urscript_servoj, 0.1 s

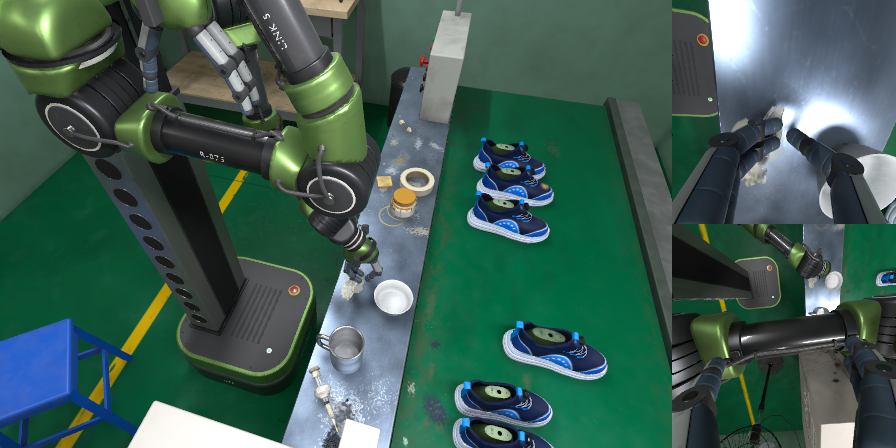R joints -1 77 130 -1 113 0, 262 -217 1399, 0 0 -100, 100 0 0, 126, tips 0 -75 146, 12 74 147, -12 74 147. L joints -42 2 96 -33 -64 -133, 470 -39 768, 11 0 -99, 99 0 11, 5, tips 0 11 145, 12 -10 147, -12 -11 147. Torso joints 606. Camera 573 -612 1680, -19 61 -77, 96 29 -1
servoj([-0.0161, 1.3472, 2.2729, -0.0115, 1.9652, 0.0083]) # right
rq_move(0) # right
set_thumb([0.000, -0.075, 0.146]) # right
set_index([0.012, 0.074, 0.147]) # right
set_middle([-0.012, 0.074, 0.147]) # right
servoj([-0.7270, 0.0275, 1.6776, -0.5714, -1.1088, -2.3173]) # left
rq_move(246) # left
set_thumb([0.000, 0.011, 0.145]) # left
set_index([0.012, -0.010, 0.147]) # left
set_middle([-0.012, -0.011, 0.147]) # left
set_torso([0.606])

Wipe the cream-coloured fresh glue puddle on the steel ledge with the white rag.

servoj([-0.0152, 1.3473, 2.2717, -0.0111, 1.9660, 0.0075]) # right
servoj([-0.7497, 0.0506, 1.6431, -0.5860, -1.1119, -2.2893]) # left
rq_move(239) # left
set_thumb([0.000, 0.011, 0.146]) # left
set_index([0.012, -0.013, 0.148]) # left
set_middle([-0.012, -0.014, 0.148]) # left
